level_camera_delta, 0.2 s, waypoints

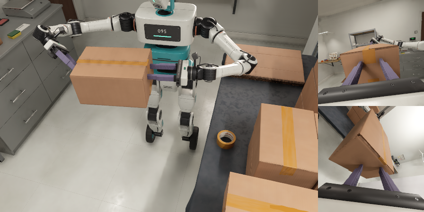R -427 745 993, 70 44 -57, -10 -72 -68, 63. L -77 742 946, -99 0 14, 14 0 99, 64. Base. Camera 1248, -4 71 70, 100 6 0

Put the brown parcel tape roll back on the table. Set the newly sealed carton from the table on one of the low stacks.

R517499499500496498501 L488501504500499500499 B507500496
